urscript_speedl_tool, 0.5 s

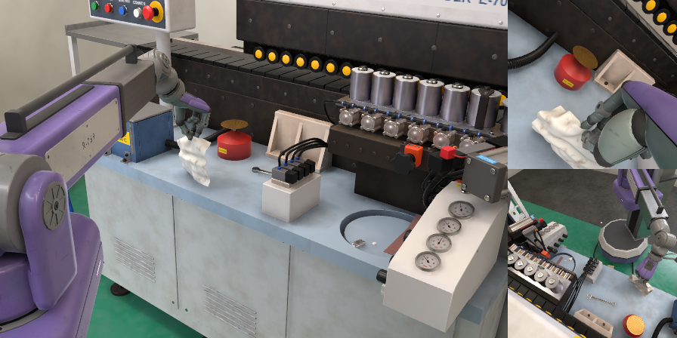R -151 505 1318, 1 100 1, 74 -2 67, 0, tips 16 45 119, 24 57 122, 6 54 122, -8 28 64, -17 31 57. Camera 669, 1 41 91, 100 -2 0

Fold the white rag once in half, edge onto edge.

speedl(in_tool([-0.002, -0.019, -0.033, -0.03, -0.01, 0.05]), a=5)
rq_move(255)
set_thumb([0.000, 0.000, 0.000])
set_index([0.000, 0.000, 0.000])
set_middle([0.000, 0.000, 0.000])
set_ring([0.000, 0.000, 0.000])
set_little([0.000, 0.000, 0.000])
